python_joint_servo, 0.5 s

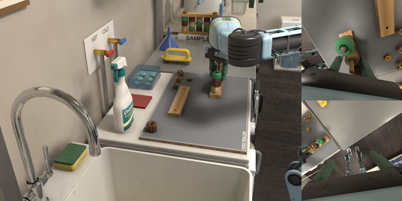R joints 132 20 -78 97 -69 106 -99, 428 -56 1173, 0 0 -100, 0 -100 0, 110. L joints 111 60 -93 117 87 -86 -43, 438 280 934, 0 0 -100, 98 -19 1, 50. Torso joints 438. Base. Camera -92 1441 1509, 53 -69 -48, -80 -59 -3
right.servo_j([2.309, 0.356, -1.355, 1.686, -1.204, 1.850, -1.724])
right.gripper.move(0.110)
left.servo_j([1.929, 1.039, -1.617, 2.043, 1.511, -1.501, -0.755])
left.gripper.move(0.050)
torso.move(0.438)
base.move(0.000, 0.000, 0.000)

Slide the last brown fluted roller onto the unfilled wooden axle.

left.servo_j([2.015, 1.046, -1.543, 2.043, 1.613, -1.621, -0.763])
